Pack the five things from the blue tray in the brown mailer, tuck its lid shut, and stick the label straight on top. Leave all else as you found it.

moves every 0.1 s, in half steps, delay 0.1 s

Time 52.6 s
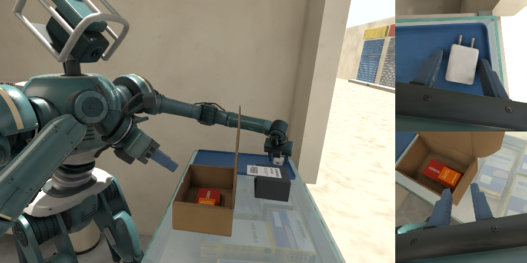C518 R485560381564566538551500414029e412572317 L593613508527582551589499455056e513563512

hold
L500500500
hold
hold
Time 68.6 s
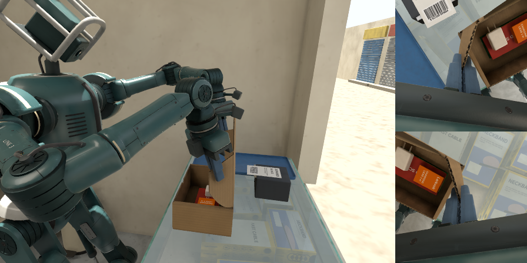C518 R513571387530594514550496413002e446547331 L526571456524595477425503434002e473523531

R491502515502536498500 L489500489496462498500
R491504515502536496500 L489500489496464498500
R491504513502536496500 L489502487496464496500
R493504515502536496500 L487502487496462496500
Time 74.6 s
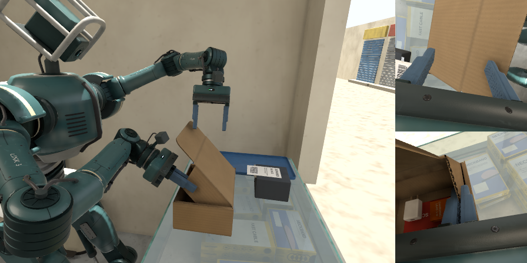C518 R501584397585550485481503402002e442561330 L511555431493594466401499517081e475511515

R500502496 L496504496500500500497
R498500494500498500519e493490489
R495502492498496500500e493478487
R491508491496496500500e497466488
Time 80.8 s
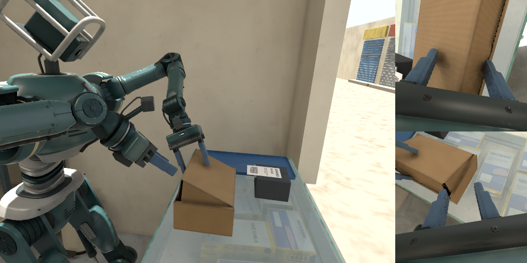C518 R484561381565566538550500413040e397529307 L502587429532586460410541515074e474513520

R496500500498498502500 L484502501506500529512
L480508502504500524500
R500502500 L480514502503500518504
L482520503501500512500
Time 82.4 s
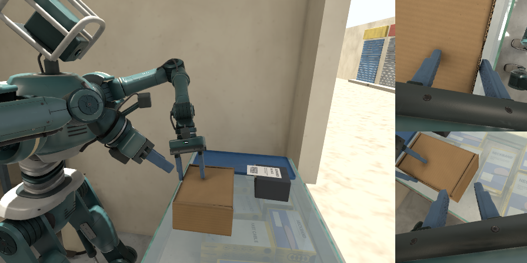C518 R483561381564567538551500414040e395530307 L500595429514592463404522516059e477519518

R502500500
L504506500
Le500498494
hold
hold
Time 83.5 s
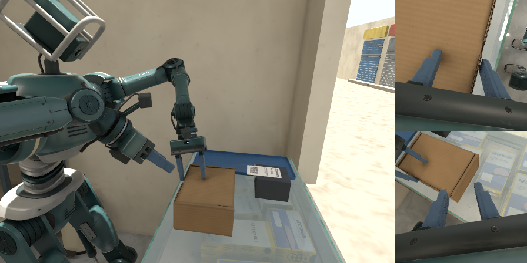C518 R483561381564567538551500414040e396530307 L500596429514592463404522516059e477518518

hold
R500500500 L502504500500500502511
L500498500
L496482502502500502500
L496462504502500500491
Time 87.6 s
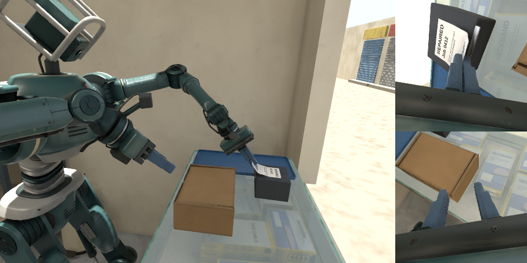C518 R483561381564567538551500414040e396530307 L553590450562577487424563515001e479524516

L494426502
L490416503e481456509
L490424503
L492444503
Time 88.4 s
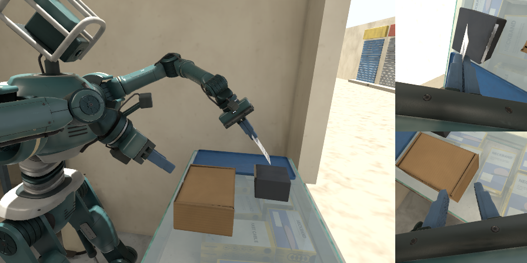C518 R483561381564567538551500414040e396530307 L551566451562577487424563515000e475513519

hold
hold
hold
L502500498
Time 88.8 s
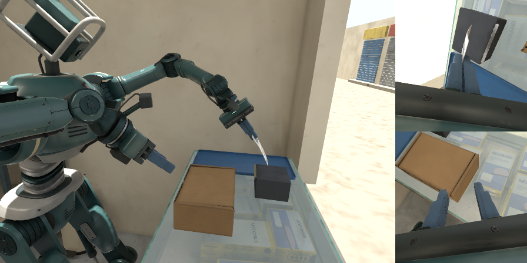C518 R483561381564567538551500414040e396530307 L551567451562577488424563515000e475513519

hold
hold
hold
R506502502500494500497 L485502487
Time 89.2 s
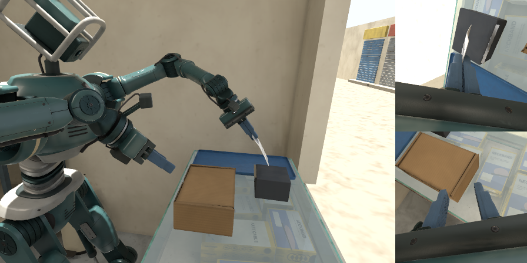C518 R483561381564567538551500414040e396530307 L551567451562577488424563515000e475513519

R512504505500488500504 L466502471500498500500
R521508508498480502500 L446500454
R527510510496470504497 L430498442500498500500
R535510513496464504500e543476511 L423500438500498500500
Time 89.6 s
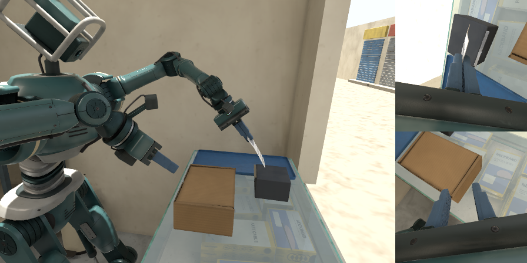C518 R485562382560567543559500419034e398529308 L544567445562577488424563515000e475511517

R539512513496464502497 L421502433
R539512513496464502500 L419502433500498500500
R537512513496462502497 L419500437e496476446
R537512513494462502500 L424506442500498500500e494478445
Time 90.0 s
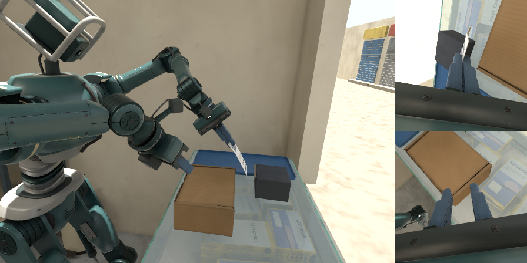C518 R493564384545570555578499437028e409525310 L527567431563577489424564513000e474507508

R537512511494462502497 L436514451
R537512511496462502500 L452528468
R537512511496462502496 L469540487500500502500
R537512511494464504500 L472542500
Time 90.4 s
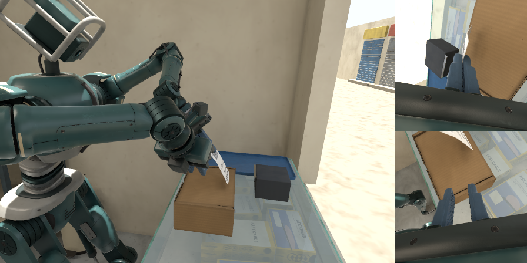C518 R501567386526573563593499462022e423526316 L513570421563577489424564513000e474504498

R535512513494466504493 L472536504
R530516520496470502500 L472536504
R528522530498478500496 L474536502
R527530544498488500500 L478538502
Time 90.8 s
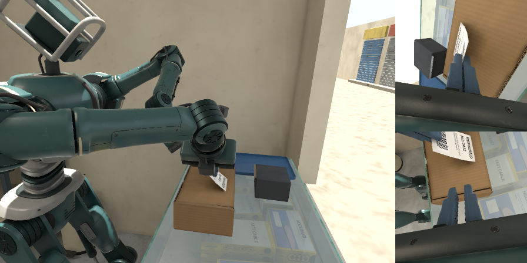C518 R509570389508576565599500487011e437527324 L507578421562577489424563513000e475507496

R526536554498496500495 L482538505
R523538558e537508537 L484536503e505510486
R522534552e530506532 L488532501
R515528537 L492524501
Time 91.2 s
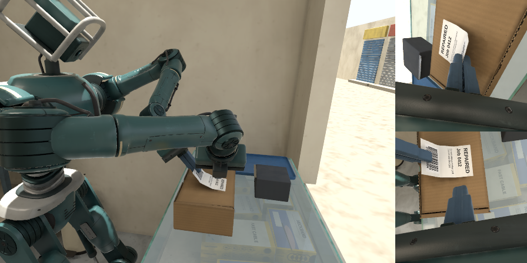C518 R514577400504576564600501493000e446530332 L503586422562577489424563513000e477509493

R508518525 L496516502
R503508512
hold
hold
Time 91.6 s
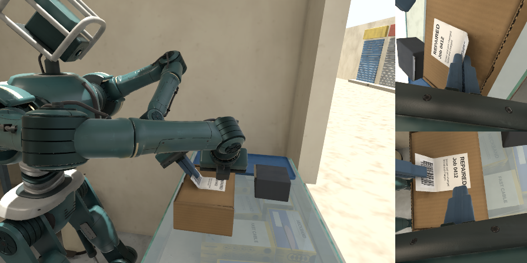C518 R517581406504577564600500493000e450531336 L502590422562577489424563513001e478511492

hold
hold
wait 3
R501510518
R499520538
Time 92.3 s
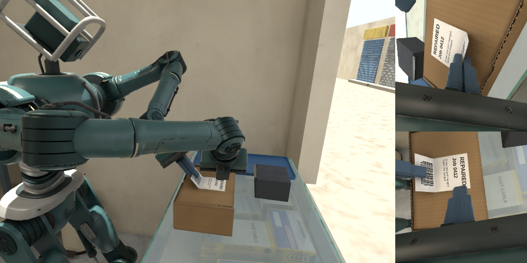C518 R517581406505576564600500493000e450531336 L502590422562577489424563513001e477511492

R499534560
R501540568
R502542556
R503538532
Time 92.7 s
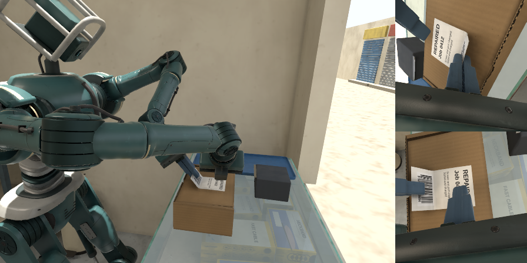C518 R517587417504577564600500493000e454534342 L502590422562577489424563513001e477511492

R501528514
R500518506 L500498500500500500515
R498514502
L500500500
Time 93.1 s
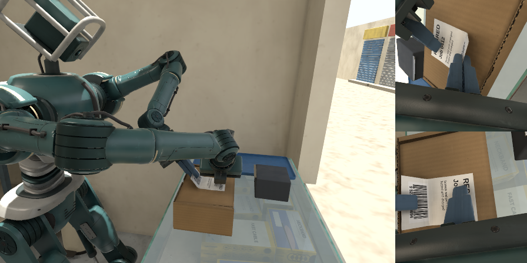C518 R517593421505576565600500492000e456537344 L502590422562577489424563513001e477511492

R498512502500498502500
L500500500
L488500503
L475496508500500500514
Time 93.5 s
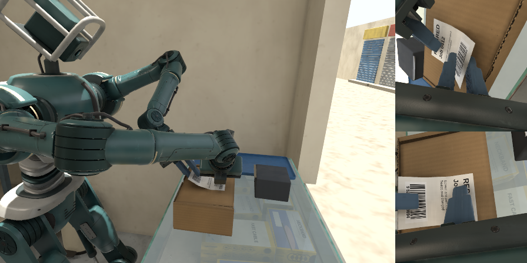C518 R517593421505576565600500493000e456537344 L502590422562577489424563513016e477511492

L466486523
R498510502 L464476543500498500519
R498498502 L476466568498496502500
R492486501e496482498 L495460586494494504517e474470600
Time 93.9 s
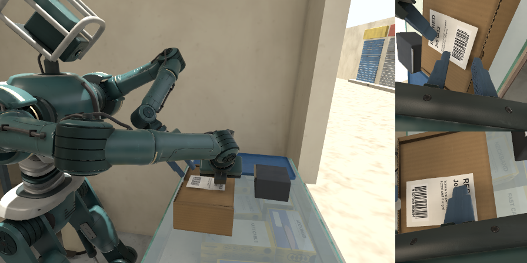C518 R517593421505576565600500493000e456537344 L495587427563577489424564512039e476508496

R463484507e485474481 L513460591488488505500
R435492509e475472466 L525462588481482509516
R449512506e482490474 L531466587477478510500
R484524503 L531470589475476512516
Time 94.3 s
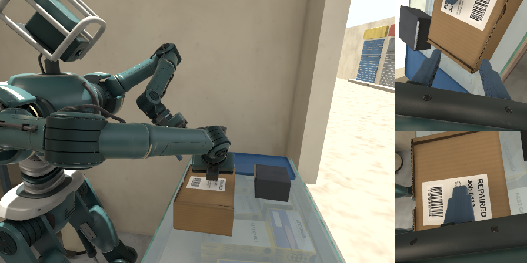C518 R510591423504576565600500493000e453533341 L497578446561579487421561500064e470504520

R500520500 L533470591475474512500
R500506500 L533470587475476510500
R500494500 L526476570481482509500
R494482502 L518484548488486505500
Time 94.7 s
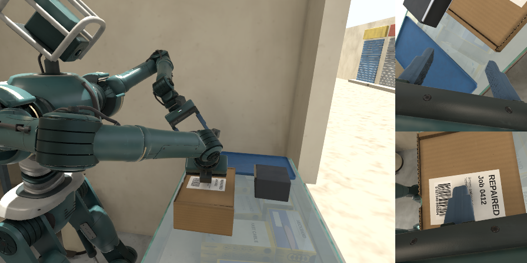C518 R508593423505576565600500493000e453533340 L503572466556581483418552475080e458511546

R465484507 L510492523494492502500
R439498511 L501498508
R453516506
R482526501 L500500500500500500500
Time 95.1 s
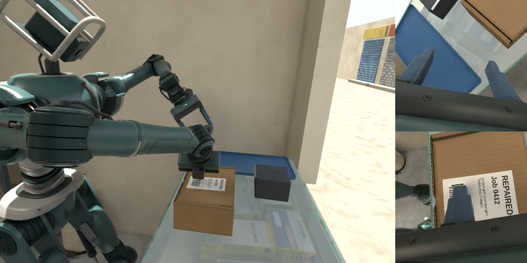C518 R501591425504576565600500493000e450530337 L506569472555581481419548467080e453515553

R498522500
R502508500
R502492500
R502474502
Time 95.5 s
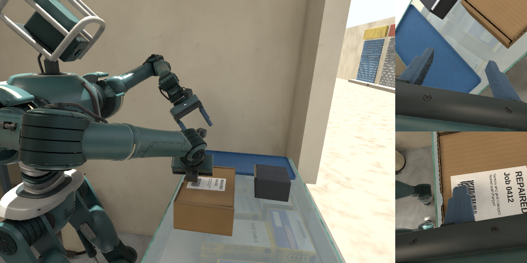C518 R498593425505576565600500493000e450531336 L506569472555581481419548467080e452515553

R500474502
R498488502
R500498500
hold
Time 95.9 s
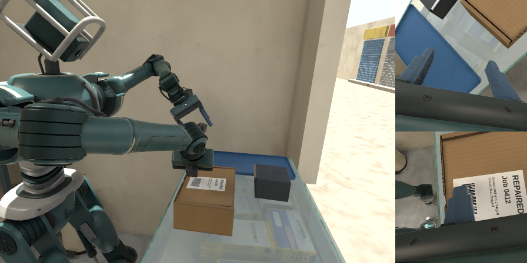C518 R498589425504576565600500493000e449529336 L506569472555581481419548467080e453515553

hold
hold
R499484486500500500522
R497466468500502500537
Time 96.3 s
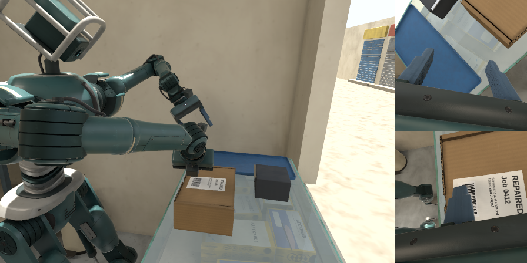C518 R498589425504576565600501493000e449529336 L506569472555581481419548467080e453515553

R494456449500510500500e461470465
R491456437500520500538 Le498494498
R490462427500528500500
R490472421500534500535
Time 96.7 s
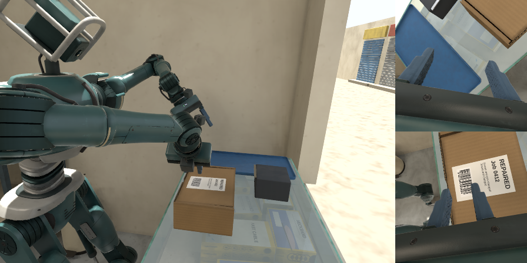C518 R497580413511576564599500483035e441524329 L506569472555581481419548467080e452515553

R490478421500536500500
R492478423500536500531
R492476421500538502500
R492478423500536502500
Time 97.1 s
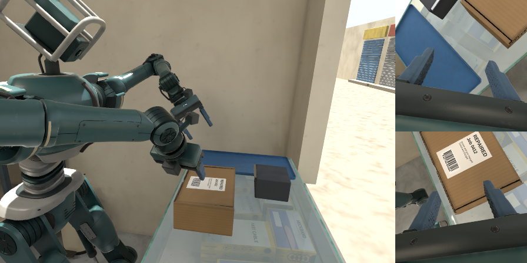C518 R495575397528576559590500457071e426521319 L506569472555581481419548467080e452515553

R493484439500528500500
R495490457498520500500
R498496478498512500500
hold
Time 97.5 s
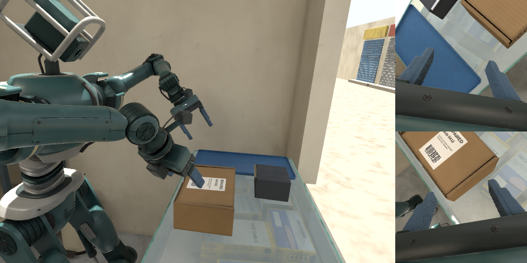C518 R493571385539576552580500440080e414521313 L506569472555581481419548467080e452515553

R500500500
hold
hold
hold
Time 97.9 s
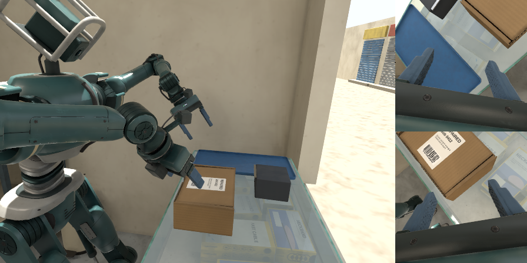C518 R493571385539576552580500440080e413521313 L506569472555581481419548467080e452515553

hold
hold
hold
hold
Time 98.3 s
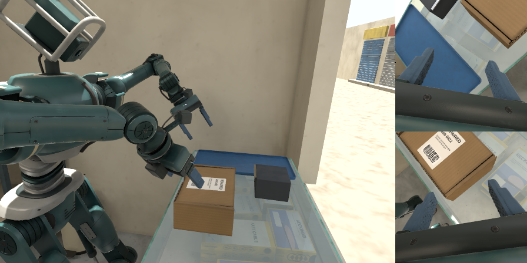C518 R493571385539576552580500440080e413521313 L506569472555581481419548467080e452515553

done
